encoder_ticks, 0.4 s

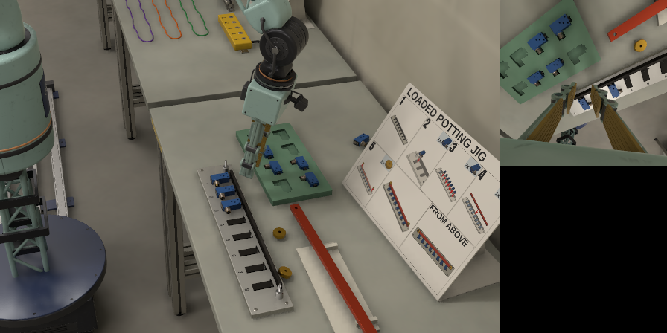R joints 42 50 96 -3 44 -3, 594 -519 935, -16 9 -98, -59 -80 2, 38. Torso joints 227. Base. Camera 179 -1823 1957, 24 76 -60, 96 -29 2
2522,2622,3139,2015,2552,2015,38,227,0,0,2048

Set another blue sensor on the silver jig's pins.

2497,2617,3153,2164,2538,2306,38,227,0,0,2048
